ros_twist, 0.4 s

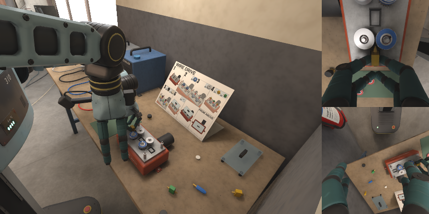R 379 -158 1151, 0 0 -100, 0 100 0, 112, tips 19 -66 131, 19 66 131, -19 66 131, -19 -66 131. L 451 128 918, 0 0 -100, -92 -38 0, 9, tips 19 13 130, 19 -13 131, -19 -6 128, -19 6 128. Base. Camera 388 -466 1456, 27 76 -58, 95 -29 6

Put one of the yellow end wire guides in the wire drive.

right_twist: {linear: {x: 0.000, y: 0.000, z: 0.000}, angular: {x: 0.00, y: 0.00, z: 0.00}}
right_gripper: {position: 0.112}
right_thumb: {thumb_x: 0.000, thumb_y: 0.000, thumb_z: 0.000}
right_index: {index_x: 0.000, index_y: 0.000, index_z: 0.000}
right_middle: {middle_x: 0.000, middle_y: 0.000, middle_z: 0.000}
right_ring: {ring_x: 0.000, ring_y: 0.000, ring_z: 0.000}
left_twist: {linear: {x: 0.001, y: 0.001, z: 0.001}, angular: {x: 0.00, y: 0.00, z: 0.00}}
left_gripper: {position: 0.027}
left_thumb: {thumb_x: 0.000, thumb_y: 0.021, thumb_z: 0.003}
left_index: {index_x: 0.000, index_y: -0.030, index_z: 0.001}
left_middle: {middle_x: 0.000, middle_y: -0.032, middle_z: 0.006}
left_ring: {ring_x: 0.000, ring_y: 0.033, ring_z: 0.004}
cmd_vel: {linear: {x: 0.000, y: 0.000}, angular: {z: 0.000}}
